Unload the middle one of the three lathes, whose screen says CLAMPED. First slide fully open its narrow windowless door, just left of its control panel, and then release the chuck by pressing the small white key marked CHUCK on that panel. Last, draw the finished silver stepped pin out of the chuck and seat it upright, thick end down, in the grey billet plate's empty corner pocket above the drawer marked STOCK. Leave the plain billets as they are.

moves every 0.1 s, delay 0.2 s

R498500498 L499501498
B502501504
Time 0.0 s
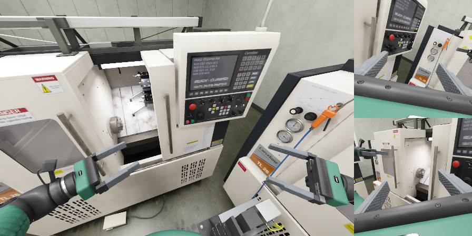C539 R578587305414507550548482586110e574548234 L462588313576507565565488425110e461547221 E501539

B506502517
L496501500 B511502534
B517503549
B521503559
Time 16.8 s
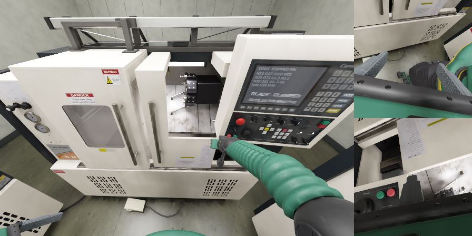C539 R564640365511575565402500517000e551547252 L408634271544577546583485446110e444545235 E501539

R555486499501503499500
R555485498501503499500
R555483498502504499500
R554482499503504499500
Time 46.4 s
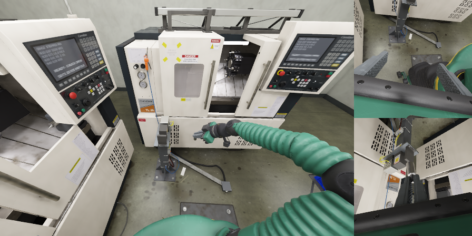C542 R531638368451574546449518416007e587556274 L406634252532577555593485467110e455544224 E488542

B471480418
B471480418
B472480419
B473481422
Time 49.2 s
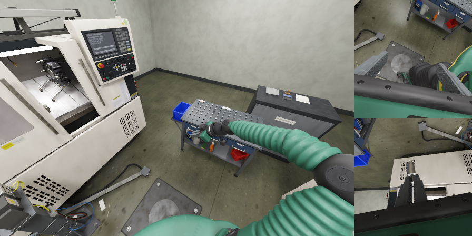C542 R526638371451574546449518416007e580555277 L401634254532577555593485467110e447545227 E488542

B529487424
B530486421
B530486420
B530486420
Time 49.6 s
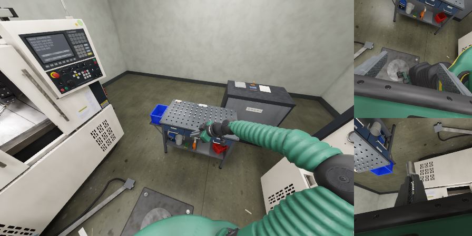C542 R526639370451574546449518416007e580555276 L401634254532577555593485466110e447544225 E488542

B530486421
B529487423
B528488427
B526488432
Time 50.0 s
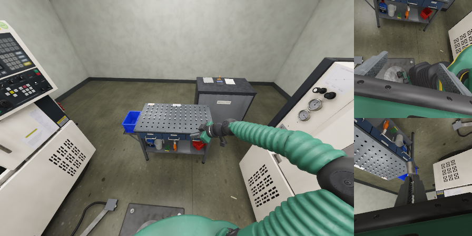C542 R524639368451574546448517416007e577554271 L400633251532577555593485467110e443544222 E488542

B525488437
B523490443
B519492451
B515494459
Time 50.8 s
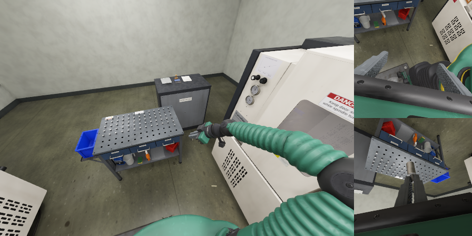C542 R521639366450574545449517416007e574553267 L397633249532577555593485467110e437545224 E488542

hold
hold
hold
hold
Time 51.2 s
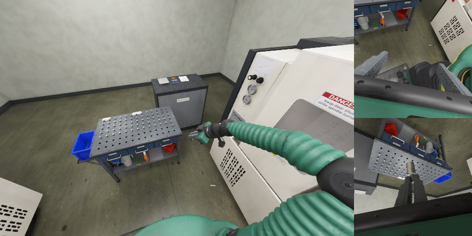C542 R521639366451574545449517416007e575553268 L397633249532577555593485467110e438545224 E488542

hold
hold
hold
hold
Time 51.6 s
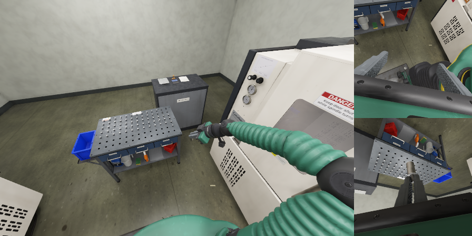C542 R522639367451574545449517416007e575553268 L397633250532577555593485467110e438545225 E488542

hold
B501500500
L498502498 B506500500
B514500501
B522499502
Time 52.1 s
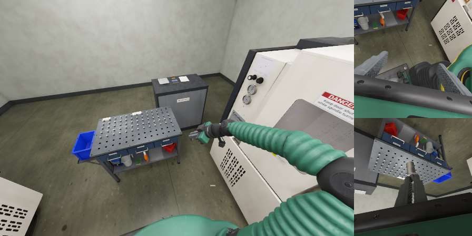C542 R522639367451574545449517416007e575553269 L397633250532577555593485467110e438545225 E488542

B530499503
B537499503
B544500503
B551499504
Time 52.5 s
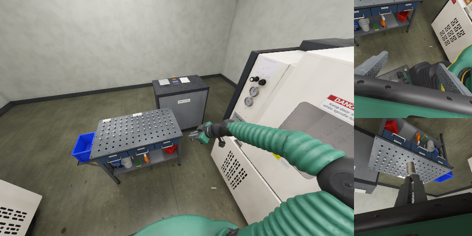C542 R522638367451574546448518416007e575553270 L397633250532577555593485467110e438545227 E488542

B557499504
B561499505
B564499505
B567499505
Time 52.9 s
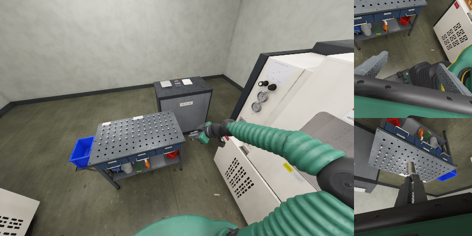C542 R522638367451574546449517416007e575553269 L397633250532577555593485467110e438545226 E488542

B569499506
B570499506
B570498506
B569498505
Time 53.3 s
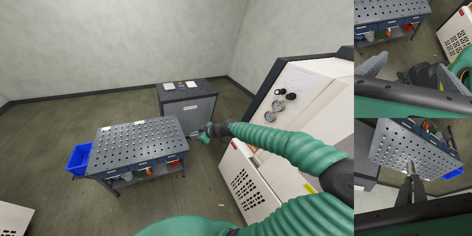C543 R524639365451575545449517416007e580553265 L400634248532577555593485467110e444544222 E488542

B567499505
B564500505
B560499504
B555499504
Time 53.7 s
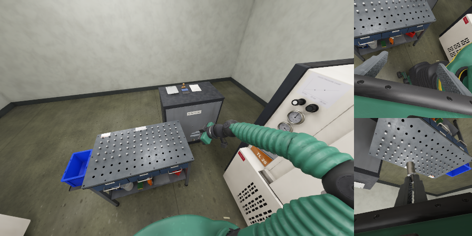C543 R525639365451574545448517416007e579553265 L400633248532577555593485467110e443544222 E488542

B549499504
B543499504
B536499503
B528500502
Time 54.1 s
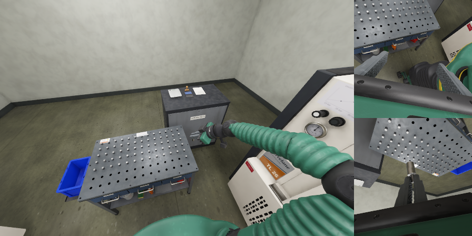C543 R525639364451575545449517416007e580553263 L400633247532577555593485467110e444544221 E488542

B520500501
B512500501
hold
hold
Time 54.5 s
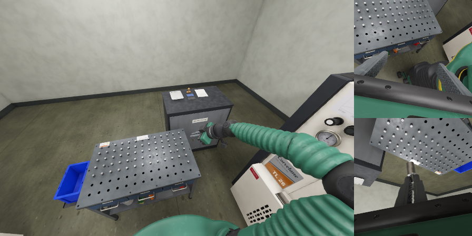C543 R525639364451574545449517416007e579553263 L400633247532577555593485467110e444544221 E488542

hold
L499500497
hold
hold
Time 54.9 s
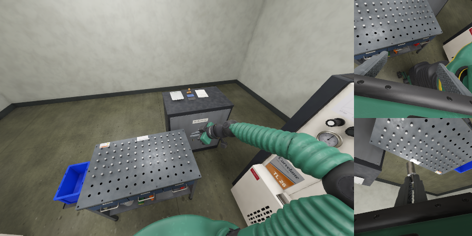C543 R525639365451574545449517416007e579553265 L400633248532577555593485467110e444544223 E488542

hold
hold
hold
R499500496
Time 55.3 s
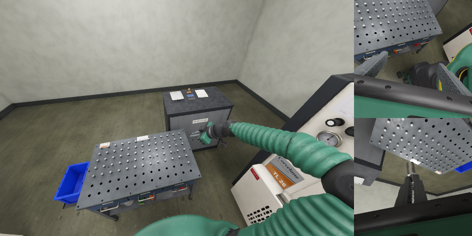C543 R525639365451574545449517416007e579553265 L400633248532577555593485467110e444544222 E488542

R500511498500500500500
R501524501499500501500
R502537503
R503547503498501501500
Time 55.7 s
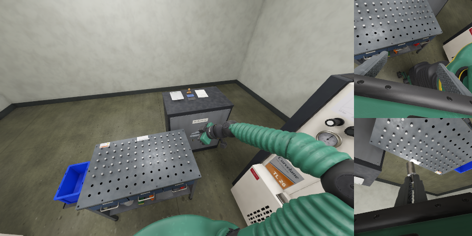C542 R525641365451574545449517416007e580554267 L400633248532577555593485467110e444544223 E488542

R504552503498501501500
R504554502498500501500
R504554502498500501500
R504554503
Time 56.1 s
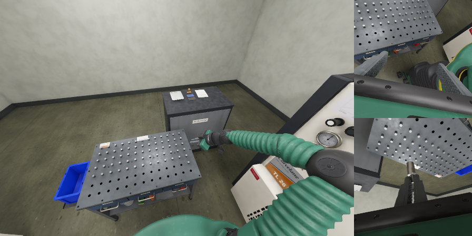C543 R526659367449574543448513416007e588563278 L400633248532577555593485467110e444544222 E488542

R504553503498501500500
R503553503498501501500
R503554503498501501500
R504554503498501501500
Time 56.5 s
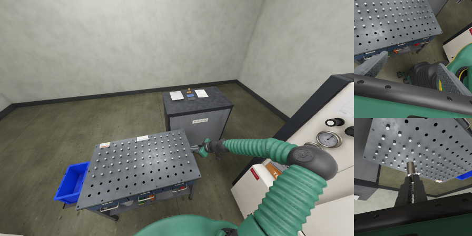C543 R527682369447575541448510415007e594579291 L400633248532577555593485467110e443544222 E488542

R505553504
R504553504499501501500
R504554503498501501500
R504553503498501501500
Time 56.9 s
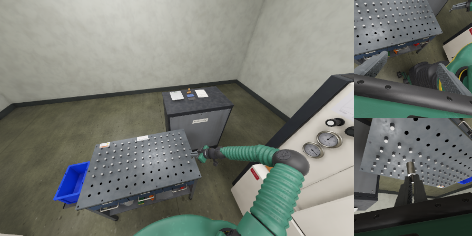C543 R529705372446575539447506415007e598598299 L400633248532577555593485467110e443544222 E488542

R504553504498500501500
R504553504499500501500
R504553503499501501500
R504553503
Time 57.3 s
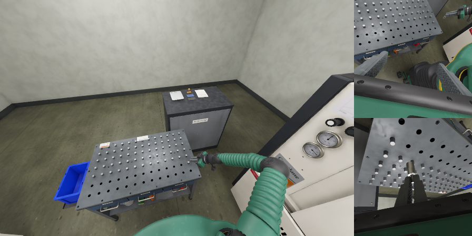C543 R531726373445575537447503415007e599620303 L400633248532577555593485467110e443544222 E488542

R503551503499501500500
R502547502
R502536501
R502524500
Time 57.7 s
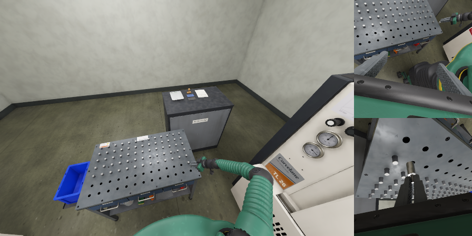C543 R532751376443574535447499415007e596643303 L400633248532577555593485467110e443544222 E488542

R501510500
R500502499
hold
hold
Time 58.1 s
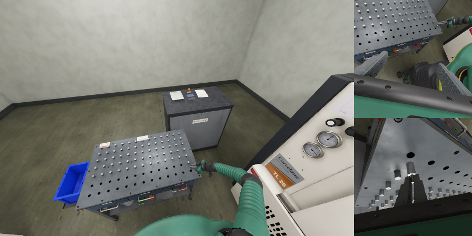C543 R533763376443575535447499415007e591654301 L400633248532577555593485467110e443544222 E488542

hold
hold
hold
R498498499
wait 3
R499504495
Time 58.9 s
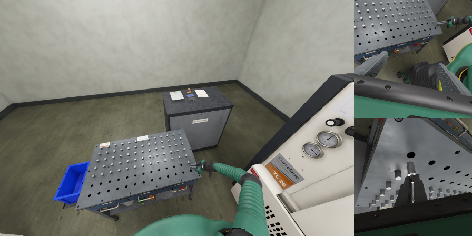C543 R533763377444575535446500416007e591654302 L400633248532577555593485467110e443544222 E488542

R499509492
R500511492501500500500
R500509495
R499508497
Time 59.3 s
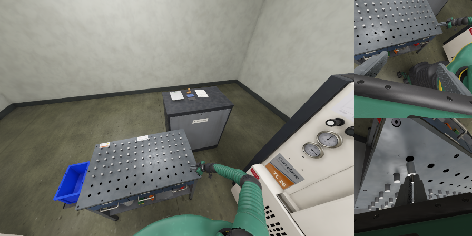C543 R533766375443575535447500415007e590656301 L400633248532577555593485467110e443544222 E488542

R499506498
R499506498
R499506498
R499506498
